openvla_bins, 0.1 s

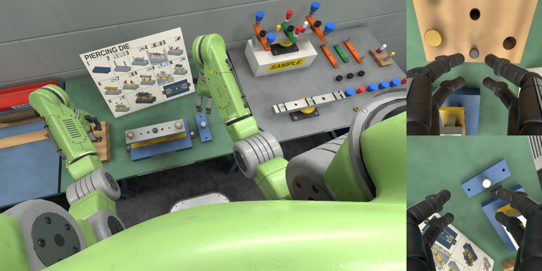R 16 -134 756, 0 39 92, -27 89 -37, 61, tips 19 -38 146, 18 39 147, -18 39 147, -18 -39 147. L -449 -5 793, 0 39 92, -23 -90 37, 26, tips 18 21 147, 18 -21 146, -18 -21 147, -18 21 146. Base. Head -13 67. Camera 835, 0 -39 -92

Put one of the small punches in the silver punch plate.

128 128 128 128 128 128 124 128 128 128 128 128 128 128 128 128 128 128 128 129 130 133 128 128 128 53 128 128 128 128 128 128 128 128 128 128 128 128 128 128 128 128 128
